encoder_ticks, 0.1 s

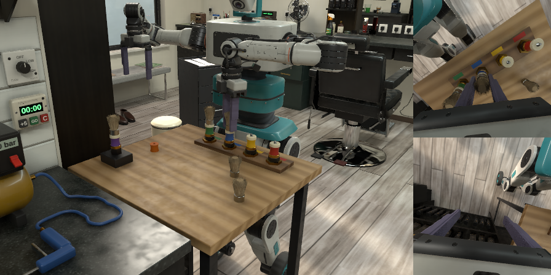R joints 115 100 -85 129 -74 115 -148, 256 -422 180, 0 0 -100, 0 100 0, 128. L joints 98 39 -92 123 97 -89 55, 352 123 94, 0 -1 -100, 48 88 -1, 37. Torso joints 356. Base. Camera 1379 803 542, -74 -56 -37, -61 80 0
3353,3187,1077,3517,1205,3356,368,128,3159,2491,1005,3448,3149,1034,2679,37,356,0,0,2048

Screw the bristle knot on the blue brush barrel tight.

3353,3186,1077,3517,1205,3356,368,128,3147,2489,1016,3451,3139,1024,2474,32,356,0,0,2048
